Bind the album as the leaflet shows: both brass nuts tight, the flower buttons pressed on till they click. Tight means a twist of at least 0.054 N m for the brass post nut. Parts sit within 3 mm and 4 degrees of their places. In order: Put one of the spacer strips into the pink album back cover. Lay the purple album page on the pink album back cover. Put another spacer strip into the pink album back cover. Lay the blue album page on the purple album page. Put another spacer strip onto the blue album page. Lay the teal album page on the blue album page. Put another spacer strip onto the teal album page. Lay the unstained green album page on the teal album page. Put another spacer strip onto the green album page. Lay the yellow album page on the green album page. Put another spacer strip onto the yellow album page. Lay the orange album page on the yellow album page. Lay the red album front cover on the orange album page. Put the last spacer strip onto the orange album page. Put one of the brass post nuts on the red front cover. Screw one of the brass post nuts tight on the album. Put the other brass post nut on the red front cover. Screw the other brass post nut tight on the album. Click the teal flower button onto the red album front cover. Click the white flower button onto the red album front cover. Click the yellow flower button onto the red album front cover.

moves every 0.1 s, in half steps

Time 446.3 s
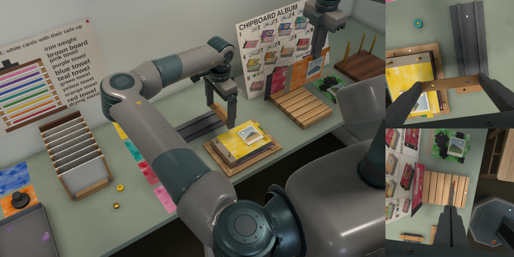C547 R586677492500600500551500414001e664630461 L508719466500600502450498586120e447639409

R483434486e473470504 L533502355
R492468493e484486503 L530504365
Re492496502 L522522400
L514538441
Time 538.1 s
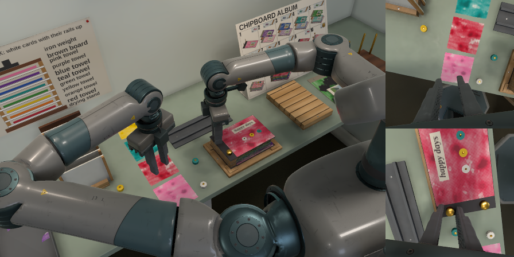C547 R504726449500600500530500404026e587657464 L461703404500600500562500579032e406633339

R502498499500364500500
R502498499500364500500
R504498498501374502500
R502498499500414500500
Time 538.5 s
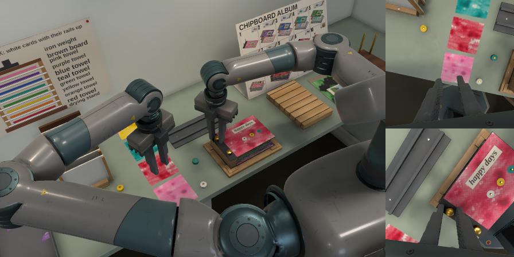C547 R504726449500600500585500448026e587656464 L461703404500600500562500579032e406633339

R503498501500468500484
R502498499500538500500
R502498499500592500500
R502498499500624500500
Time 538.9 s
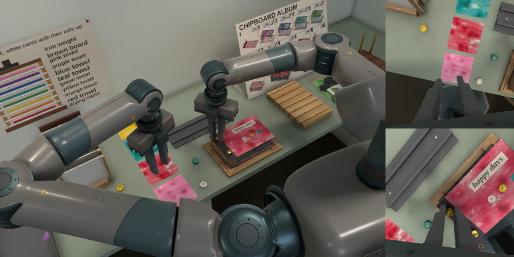C547 R504726449500600500587500450017e587656464 L461703404500600500562500579032e406633339

R502498499500634500500
R502498499500636500500
R502498499500636500500
R502498499500636500500
